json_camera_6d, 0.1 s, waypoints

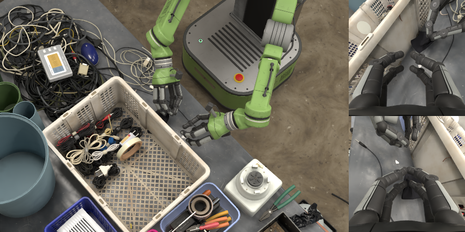R -16 -17 1906, 13 98 16, -78 20 -60, 0, tips 18 -4 147, 18 6 148, -18 9 149, -18 -6 148. L 45 56 1853, -84 25 48, 23 -64 73, 12, tips 18 14 147, 18 -14 147, -18 -14 146, -18 14 147. Camera 1795, 1 -41 -91
{"right": {"position": [-0.016, -0.017, 1.906], "rotation": [0.613, 0.045, -0.788, -0.779, 0.196, -0.595], "gripper": 0.000, "thumb": [0.018, -0.004, 0.147], "index": [0.018, 0.006, 0.148], "middle": [-0.018, 0.009, 0.149], "ring": [-0.018, -0.006, 0.148]}, "left": {"position": [0.045, 0.056, 1.853], "rotation": [-0.490, -0.728, -0.480, 0.229, -0.639, 0.734], "gripper": 0.012, "thumb": [0.018, 0.014, 0.147], "index": [0.018, -0.014, 0.147], "middle": [-0.018, -0.014, 0.146], "ring": [-0.018, 0.014, 0.147]}}

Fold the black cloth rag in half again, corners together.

{"right": {"position": [-0.024, -0.028, 1.900], "rotation": [0.569, -0.094, -0.817, -0.814, 0.075, -0.576], "gripper": 0.000, "thumb": [0.018, 0.010, 0.140], "index": [0.018, -0.016, 0.137], "middle": [-0.018, -0.015, 0.137], "ring": [-0.018, 0.017, 0.137]}, "left": {"position": [0.019, 0.051, 1.866], "rotation": [-0.498, -0.714, -0.492, 0.222, -0.653, 0.724], "gripper": 0.012, "thumb": [0.018, 0.014, 0.147], "index": [0.018, -0.014, 0.147], "middle": [-0.018, -0.014, 0.146], "ring": [-0.018, 0.014, 0.147]}}
